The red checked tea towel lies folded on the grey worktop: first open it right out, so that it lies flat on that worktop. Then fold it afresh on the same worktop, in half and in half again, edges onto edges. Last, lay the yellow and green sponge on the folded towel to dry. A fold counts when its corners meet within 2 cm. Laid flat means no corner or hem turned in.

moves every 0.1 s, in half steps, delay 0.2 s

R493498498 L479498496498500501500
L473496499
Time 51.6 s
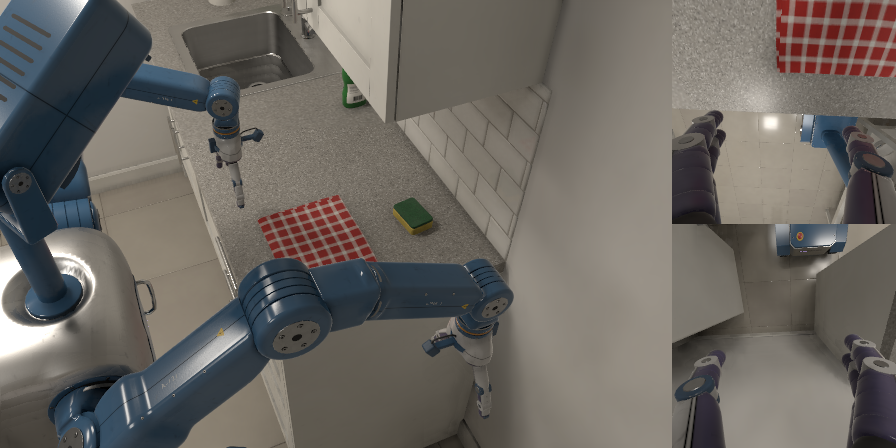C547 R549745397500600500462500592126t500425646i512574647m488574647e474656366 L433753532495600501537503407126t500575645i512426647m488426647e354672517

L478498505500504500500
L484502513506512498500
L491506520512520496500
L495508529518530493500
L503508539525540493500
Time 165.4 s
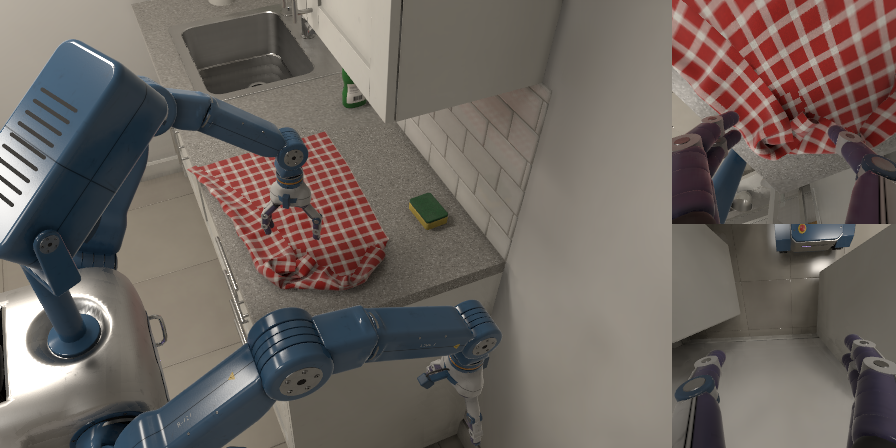C547 R550770397500600500462500592126t500425646i512574647m488574647e475682366 L468773510497600494597501476090t500555646i512448647m488449647e403668487

L515506493502530496500i500502500
L515506493503532497500t500498500
L515506493503532497500t500496500
L515506493503532497500t500497500i500503500m500502500
L515508493502532496500t500493500i500507500m500506500
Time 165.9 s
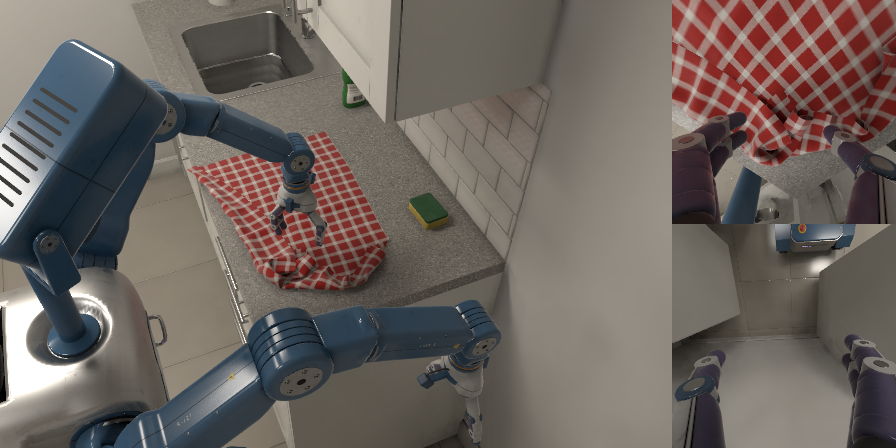C547 R550770397500600500462500592126t500425646i512574647m488574647e475682366 L473775509498600496587500451084t500552646i512451647m488451647e408669484

L515508493502532496500t500498500i500502500m500502500
L515506493503534497500i500498500m500499500
L515506493503532497500t500502500
L517506492503532497500
L514506492502532499500
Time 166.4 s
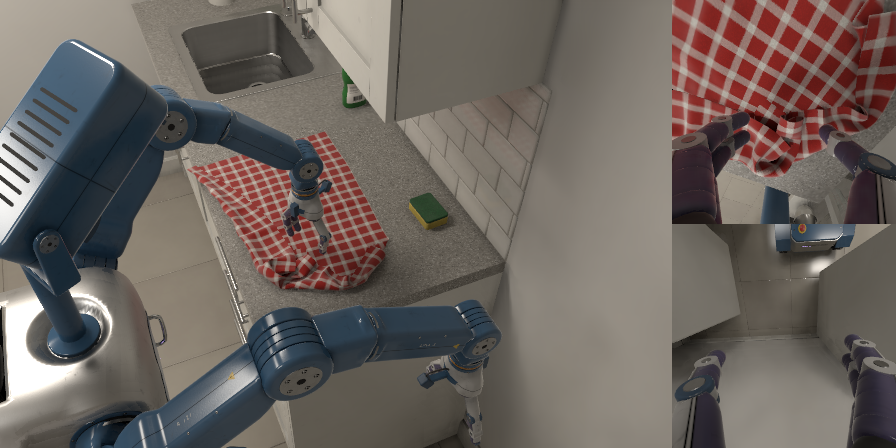C547 R550770397500600500462500592126t500425646i512574647m488574647e475682366 L478777507499600499570500428078t500549646i512453647m488453647e413670480

L512506493502528499500
L509504495502522499500
L505502496502514499500
hold
hold
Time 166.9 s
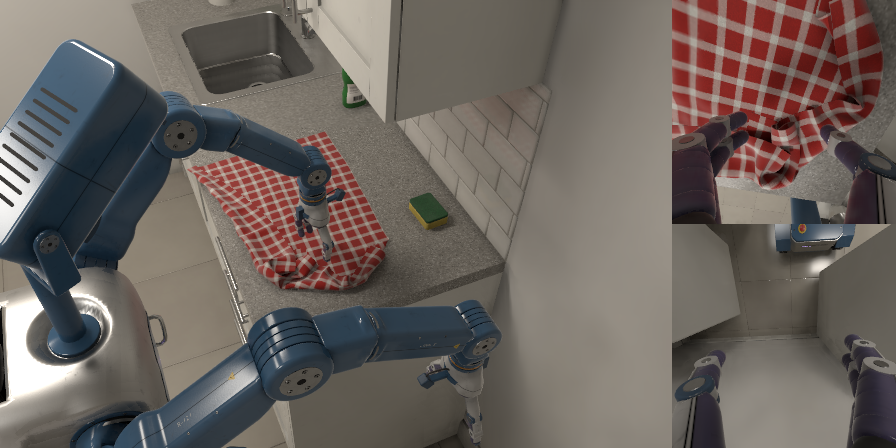C547 R550770397500600500462500592126t500425646i512574647m488574647e475682366 L482779506500600500552500414080t500549646i512452647m488452647e417671478

hold
hold
hold
L494496502
hold
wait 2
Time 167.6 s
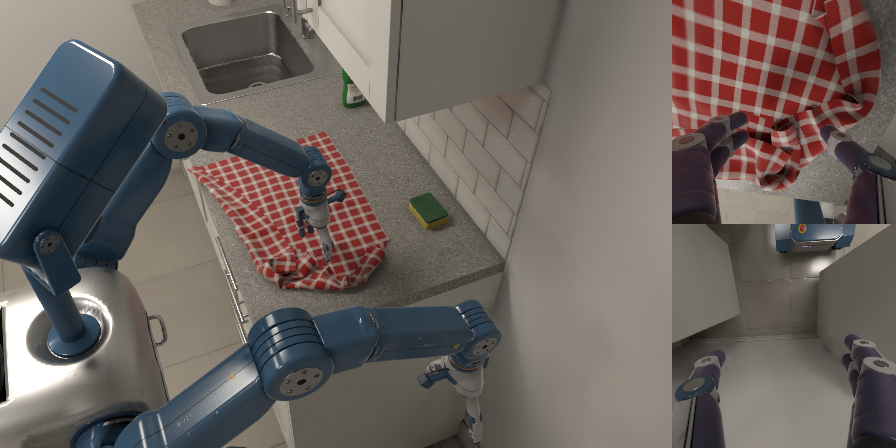C547 R550770397499600500462500592126t500425646i512574647m488574647e475682366 L482779506500600500551500414080t500549646i512452647m488452647e417671478

L481498502502508499500t500493500i500506500m500506500
L464498503502516499500t500487500i500512500m500512500
L447500507500522500500i500512500
L437502507501524502500t500491500i500510500m500510500
L438506509501524502500i500505500m500505500
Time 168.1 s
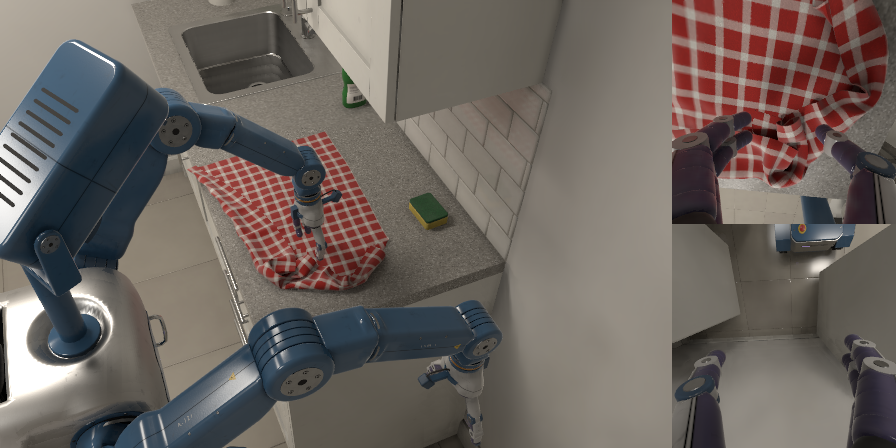C547 R550770397499600500462500592126t500425646i512574647m488574647e475682366 L476779507501600500543500410061t500539646i512461647m488461647e412669481

L447508507501520502500i500502500m500502500
L460512504501514502500t500492498i500506499m500506499
L470514501501508502500t500499500i500501500m500501500
L478524498i500501500m500501500
L484534500
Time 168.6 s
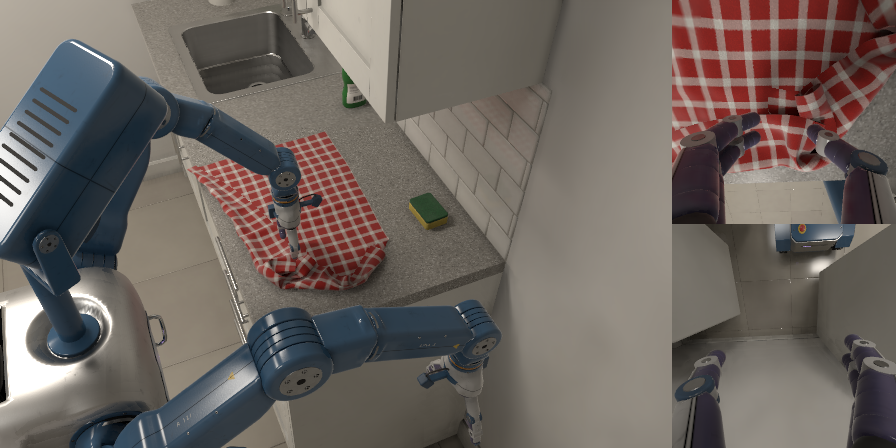C547 R550770397499600500462500592126t500425646i512574647m488574647e475682366 L465782508500600501528501404046t500531645i512468646m488468646e403668487

L489536499
L493532501
L493518501
hold
hold
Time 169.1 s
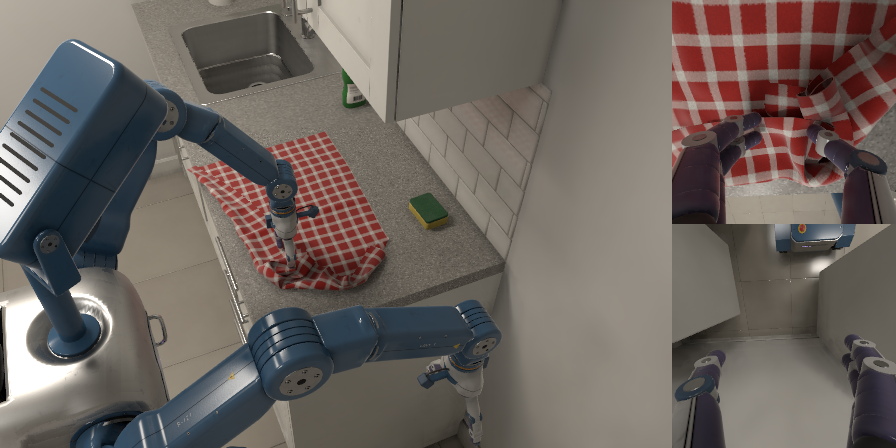C547 R550770397499600500462500592126t500425646i512574647m488574647e475682366 L464790508500600501528501404050t500534646i512468647m488467647e406671489

Lt500500499
hold
Lt500495500i500505500m500505500
hold
Li500505500m500505500
Lt500495500i500505500m500505500
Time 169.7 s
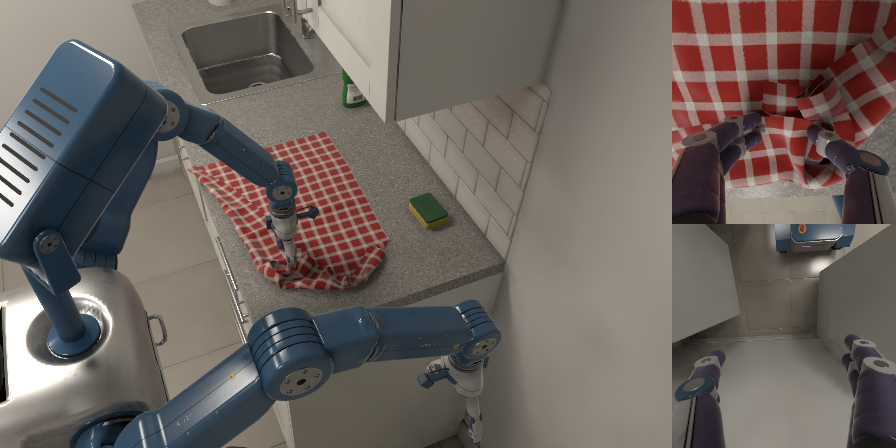C547 R550770397499600500462500592126t500425646i512574647m488574647e475682366 L464790508500600501528501404046t500532645i512469647m488469647e406671489

Lt500495500i500505500m500505500
Lt500494500i500505500m500505500
Lt500495500i500505500m500505500
Lt500495500i500505500m500505500
Lt500494500i500505500m500505500
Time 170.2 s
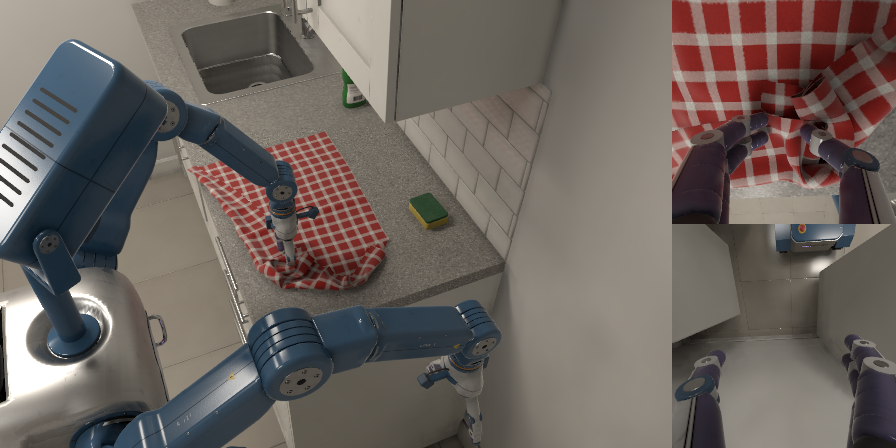C547 R550770397500600500462500592126t500425646i512574647m488574647e475682366 L464790508500600501528501404031t500525646i512476646m488476647e406671489

Lt500495500i500505500m500505500
Lt500494500i500505500m500505500
Lt500494500i500505500m500505500
Lt500494500i500505500m500505500
Lt500494500i500505500m500505500
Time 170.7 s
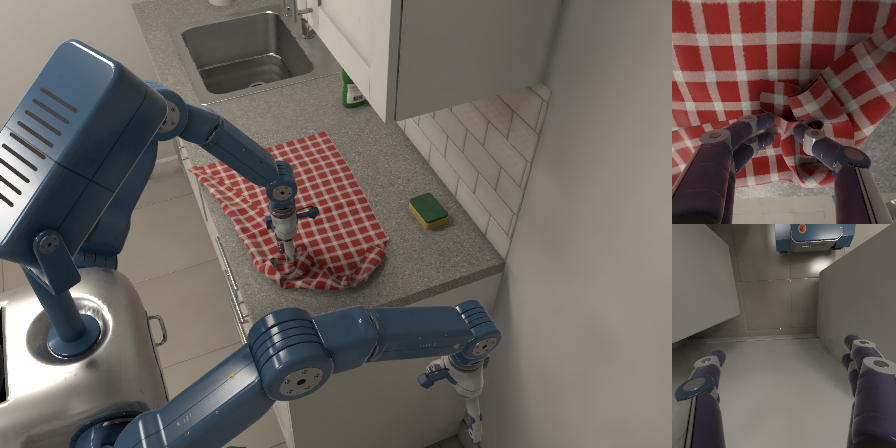C547 R550770397500600500462500592126t500425646i512574647m488574647e475682366 L464790508500600501528501404017t500517646i512483647m488483647e406671489

Lt500494500i500505500m500505500
Lt500494500i500505500m500505500
Lt500494500i500505500m500505500
Lt500494500i500505500m500506500
Lt500494500i500505500m500506500
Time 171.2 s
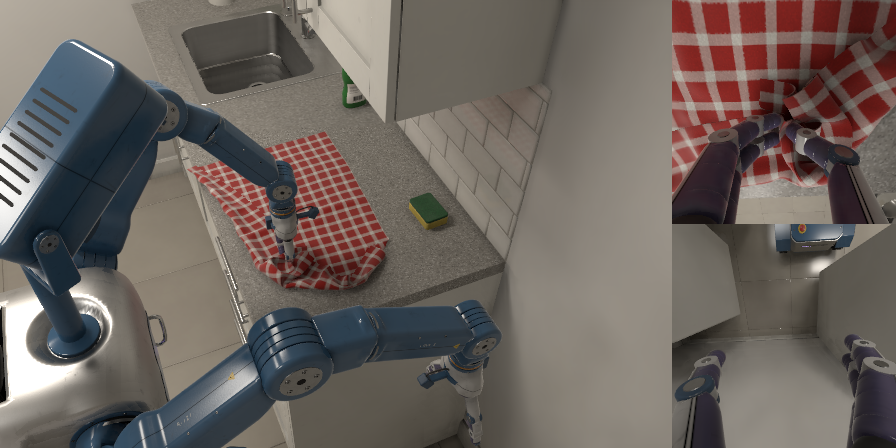C547 R550770397500600500462500592126t500425646i512574647m488574647e475682366 L464790508500600501528501404002t500509646i512490647m488490647e406671489

Lt500494499i500506499m500506499
Lt500497499i500507499m500507499
Li500508499
Lt500490496i500507497m500508497
Lt500482492i500511494m500512494
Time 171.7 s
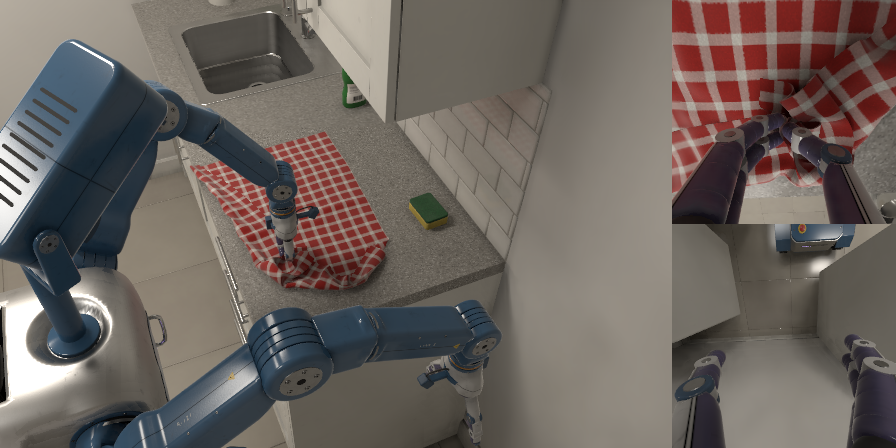C547 R550770397500600500462500592126t500425646i512574647m488574647e475682366 L464790508500600501528501404000t500508648i512493648m488494648e406671489

Lt500477488i500515492m500516492
Lm500516492
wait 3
L492488499
L490476498500500503500
L488462494498498504500
L482454491498498504500
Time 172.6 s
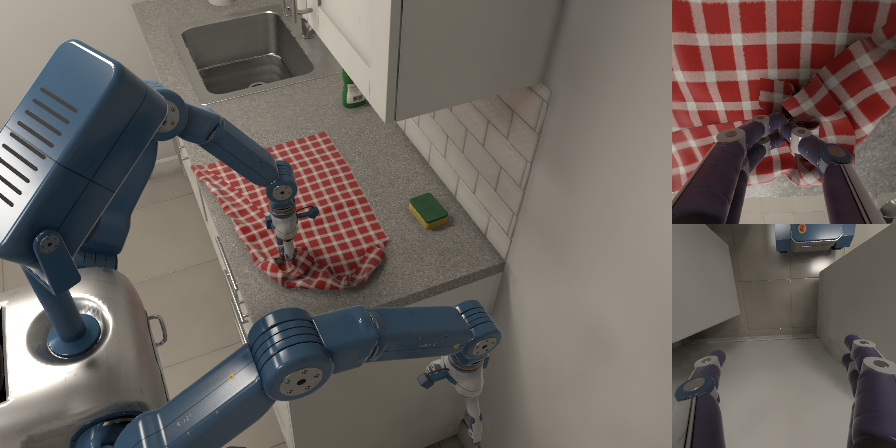C547 R550770397499600500462500592126t500425646i512574647m488574647e475682366 L464789507500600501528501404000t500506647i512493648m488494648e405670489

L476454489497498505500
L472458487497498505500
L469462484496496508500
L466466481498496510500
L468474482
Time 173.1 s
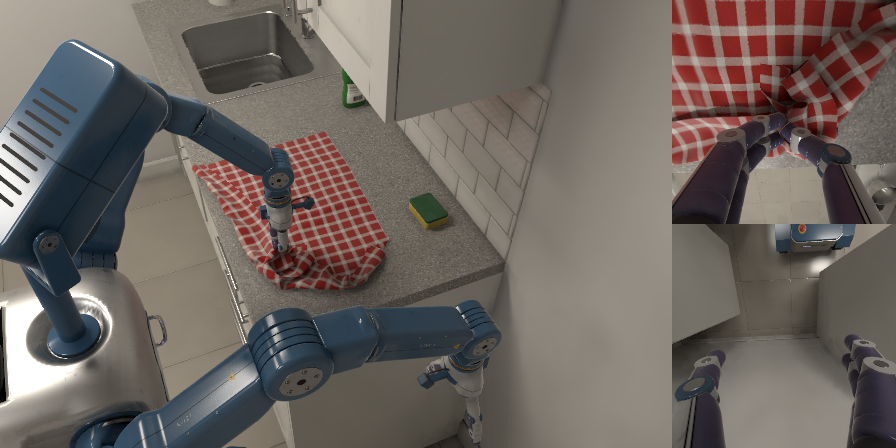C547 R550770397499600500462500592126t500425646i512574647m488574647e475682366 L460779505496600498529499404000t500506647i512494648m488494648e399665486

L472482484498498507500
L481490492
hold
hold
hold
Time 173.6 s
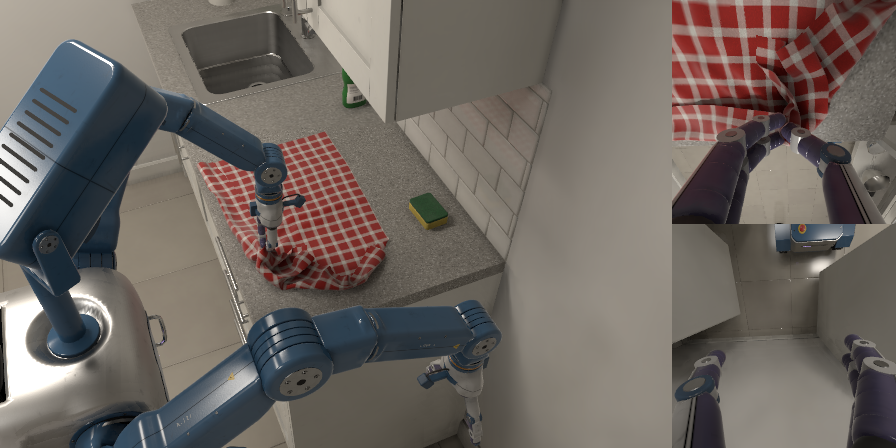C547 R550770397500600500462500592126t500425646i512574647m488574647e475682366 L454774501491600496531499405000t500505647i512494648m488495648e395663484

hold
hold
hold
hold
hold
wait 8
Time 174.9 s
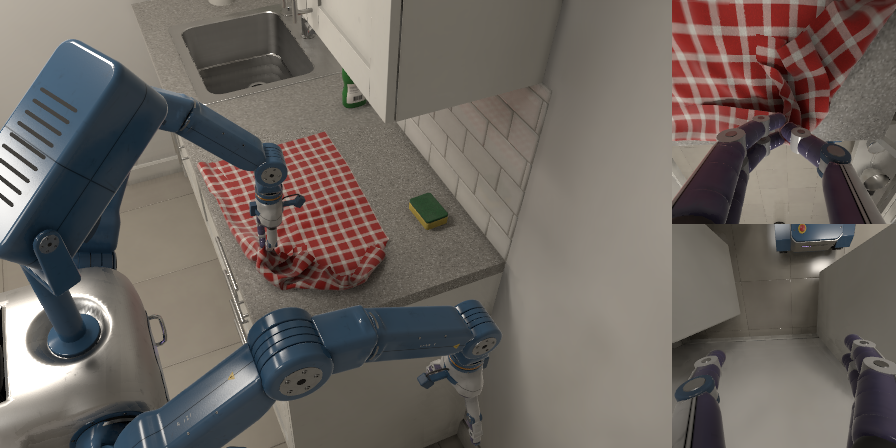C547 R550770397500600500462500592126t500425646i512574647m488574647e475682366 L454774501491599496530499405000t500505647i512494648m488495648e395663484

hold
hold
hold
hold
hold
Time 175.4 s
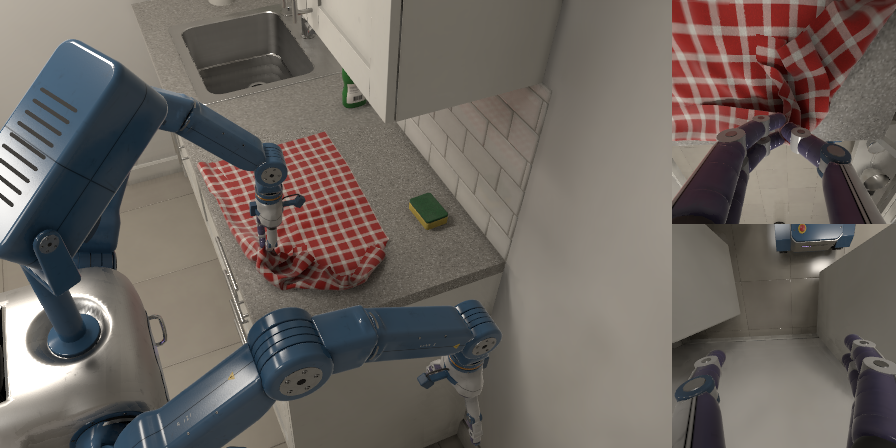C547 R550770397500600500462500592126t500425646i512574647m488574647e475682366 L454774501491599496530499405000t500505647i512494648m488495648e395663484

hold
hold
hold
hold
hold
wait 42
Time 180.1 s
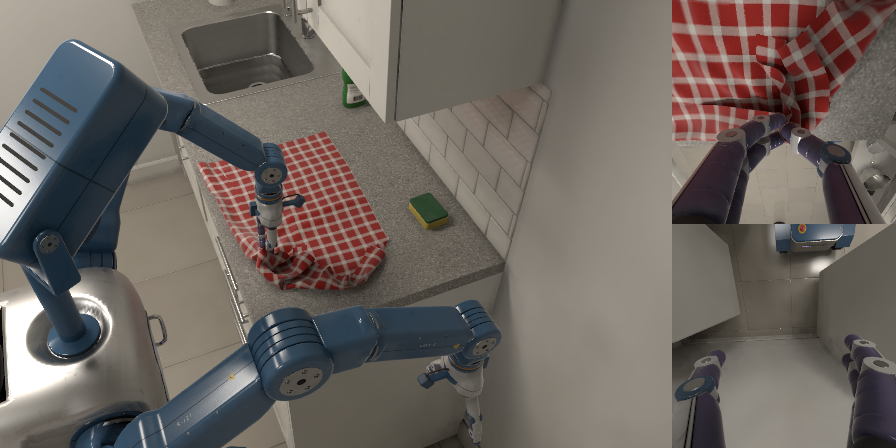C547 R550770397500600500462500592126t500425646i512574647m488574647e475682366 L454774501491599496530499405000t500505647i512494648m488495648e395663484

hold
hold
hold
hold
hold
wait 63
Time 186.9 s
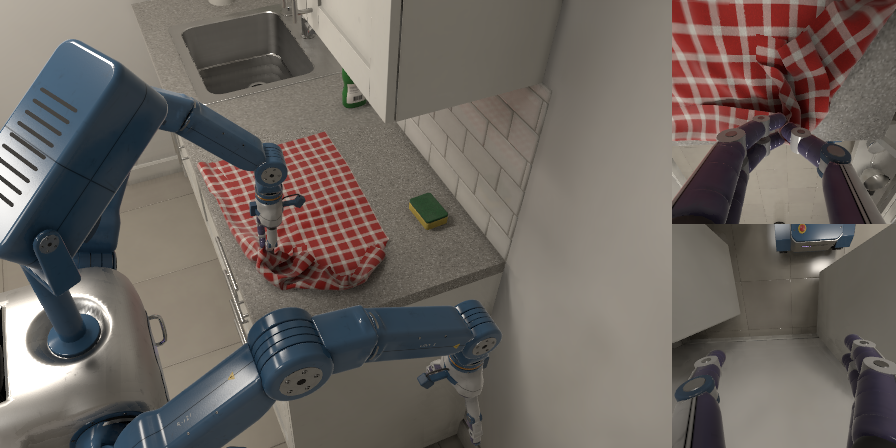C547 R550770397500600500462500592126t500425646i512574647m488574647e475682366 L454774501491599496530499405000t500505647i512494647m488495648e395663484

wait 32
L482488499500500503500
L466480496498498507500
L449474495496496511500
L437476492494494515500
L430484492495492517500
L426496491495492519500
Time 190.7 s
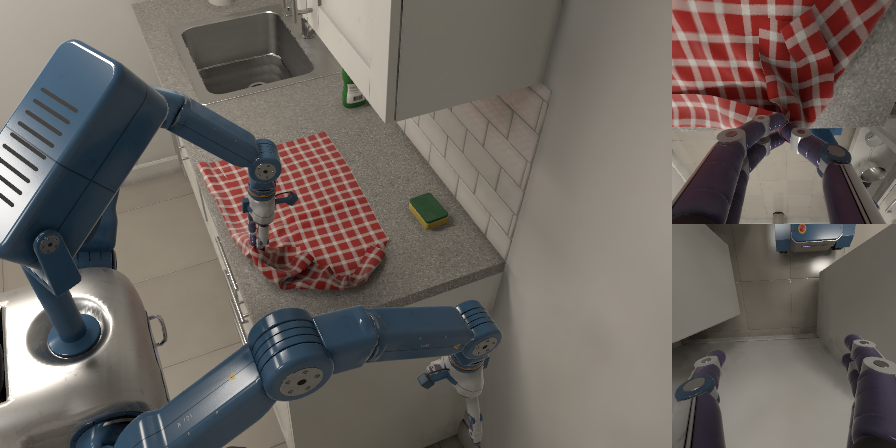C547 R550770397499600500462500592126t500425646i512574647m488574647e475682366 L446770500484599494532499405000t500505647i512494647m488495648e388662487

L426510491494492521500
L424518489494492521500
L427524489494494518500
L432528488497496515500
L436536487497498513500
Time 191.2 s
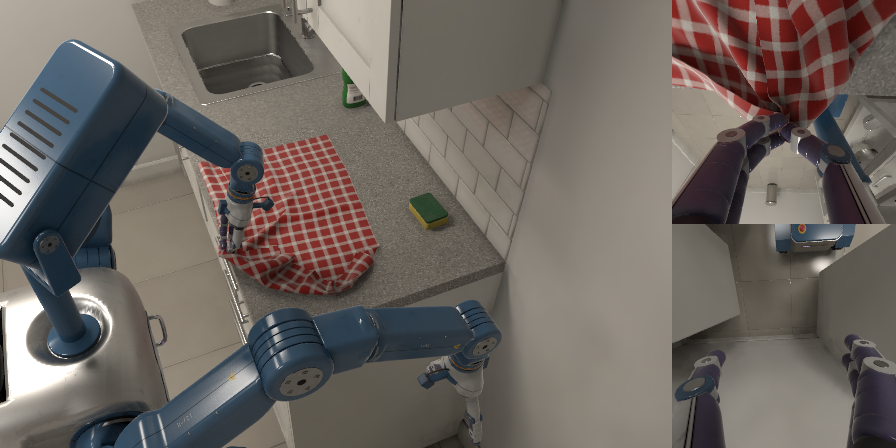C547 R550770397499600500462500592126t500425646i512574647m488574647e475682366 L429773497470595487538499408000t500505647i512494647m488495648e378667496

L442544488497500513500
L454542491498500510500
L465534492
L478516498
L484502500498500501500
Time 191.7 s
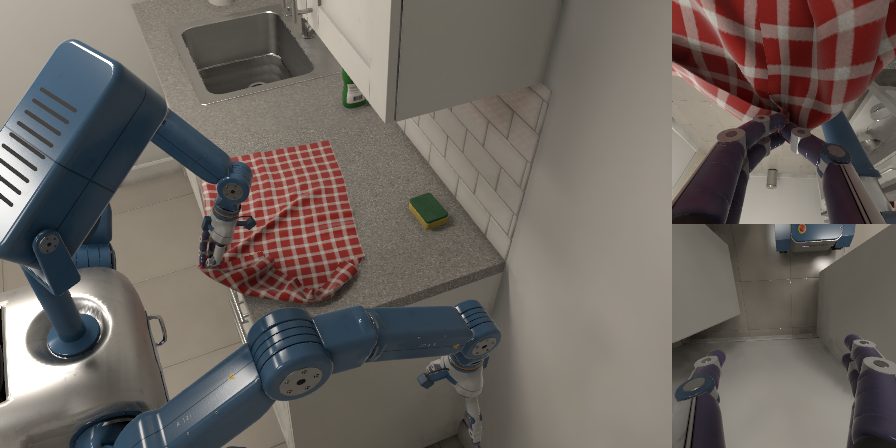C547 R550770397499600500462500592126t500425646i512574647m488574647e475682366 L418783494463592485539501408000t500505647i512494647m488495648e375676506

L487496500
hold
hold
hold
hold
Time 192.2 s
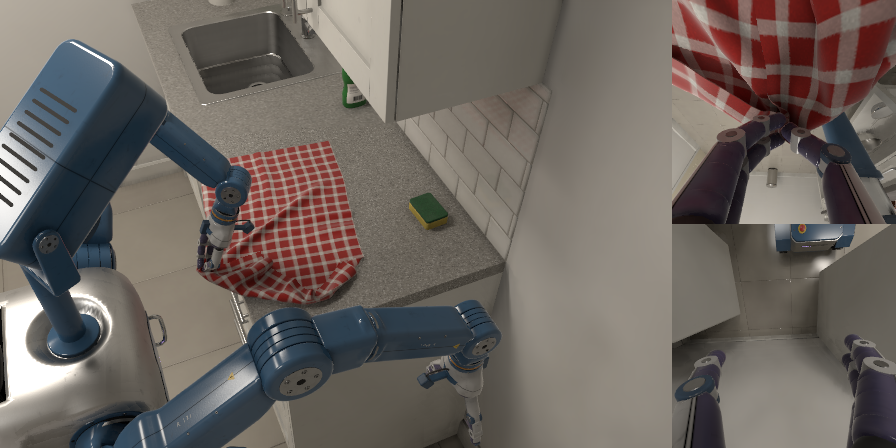C547 R550770397499600500462500592126t500425646i512574647m488574647e475682366 L418784494462591485538500408000t500505647i512494647m488495648e375676506

L491498502
hold
hold
hold
hold
hold
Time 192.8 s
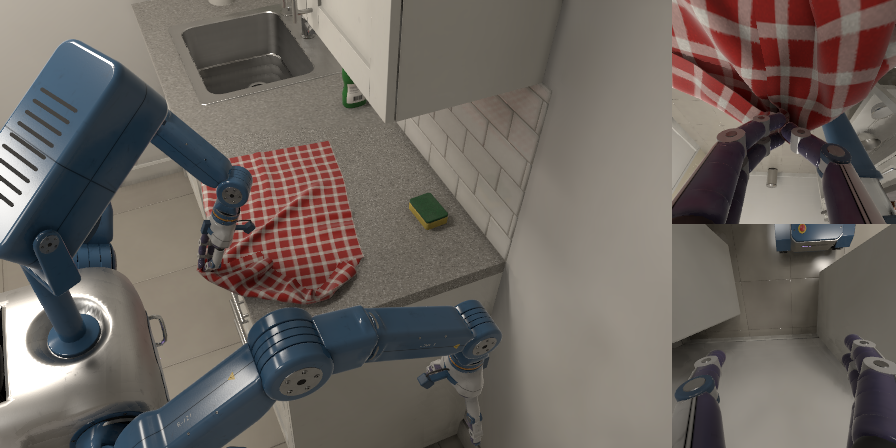C547 R550770397500600500462500592126t500425646i512574647m488574647e475682366 L418784494462591485538500408000t500505647i512494647m488495648e376676506

L488504502t500484491i500511494m500511494
L491510502t500504498i500494499m500494499
L493512503t500521500i500478500m500475500
L495510504t500533499i500472500m500469500
L493506503t500531500i500476500m500473500
Lt500518499i500483499m500484499
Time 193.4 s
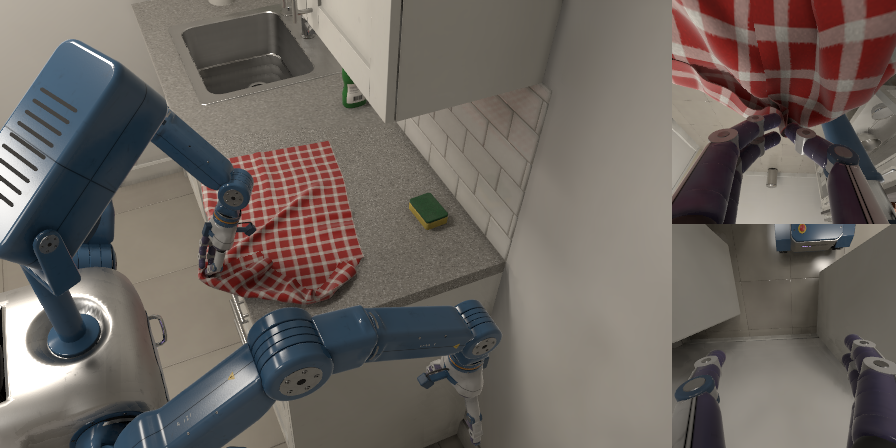C547 R550770397500600500462500592126t500425646i512574647m488574647e475682366 L419787494462591484538500408026t500521647i512479647m488477648e378676506

L491490502
L495480504502500499500
L501470504m500499500
L504464505500498497500
L508460507500498497500
